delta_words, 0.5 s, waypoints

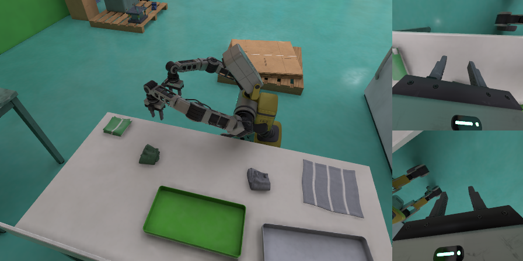R -137 921 1149, 3 100 -2, -89 4 45, 50. L -234 920 958, 3 100 -2, 89 -4 -45, 50. Base. Camera 1822, 0 74 68, 100 0 0

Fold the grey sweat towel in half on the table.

R away 1 tipaway 0 L right 0 tipaway 0 B373500499
